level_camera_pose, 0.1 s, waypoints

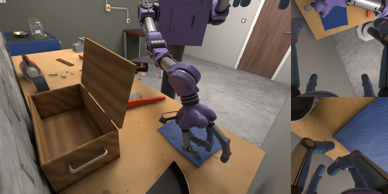R 227 430 327, 33 85 -41, 79 -1 61, 40, tips 0 -29 179, -23 0 138, 0 30 179, -72 0 179. L 289 -22 528, 0 100 0, -92 0 39, 195, tips 0 110 179, 110 0 179, 0 -110 179, -110 0 179. Camera 478, 3 54 84, 100 -5 0
R557608332533585459579499561040t500500500i500500500m500500500r500500500 L572494382500600500408500539195t500500500i500500500m500500500r500500500

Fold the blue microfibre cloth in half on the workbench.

R557614331533585459579499561040t500500499
